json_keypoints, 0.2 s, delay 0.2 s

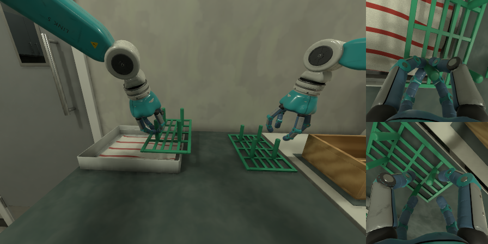R 608 -258 108, 20 14 -97, -98 8 -19, 51, tips 0 -32 124, 32 0 123, 0 32 123, -31 0 123. L 574 135 112, 38 -17 -91, 79 -46 41, 10, tips 0 13 123, 10 0 123, 0 -10 122, -11 0 123. Base. Head 6 20. Camera 169 9 287, 93 9 -34, 10 -100 0
{"right": {"points": [583.7, -274.1, 224.2, 642.1, -260.6, 114.3, 573.0, -255.0, 101.0], "thumb": [0.0, -32.0, 123.5], "index": [31.8, 0.0, 123.4], "middle": [0.0, 32.0, 123.3], "ring": [-31.3, 0.0, 123.1]}, "left": {"points": [528.4, 155.2, 221.4, 585.3, 128.6, 118.2, 561.9, 142.1, 106.0], "thumb": [0.0, 13.2, 122.8], "index": [10.5, 0.0, 123.1], "middle": [0.0, -9.9, 122.4], "ring": [-10.8, 0.0, 122.7]}, "base": [0.0, 0.0, 0.000], "head": [0.100, 0.351]}

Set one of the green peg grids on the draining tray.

{"right": {"points": [583.7, -274.2, 224.1, 642.1, -260.8, 114.4, 573.0, -255.1, 101.0], "thumb": [0.0, -31.9, 123.6], "index": [31.7, 0.0, 123.4], "middle": [0.0, 32.4, 123.6], "ring": [-31.2, 0.0, 123.2]}, "left": {"points": [523.3, 206.4, 222.2, 576.6, 181.8, 117.1, 560.8, 190.9, 108.9], "thumb": [-1.0, -2.8, 112.8], "index": [-12.5, -3.0, 108.1], "middle": [-5.0, 6.1, 113.4], "ring": [8.2, -3.0, 110.7]}}
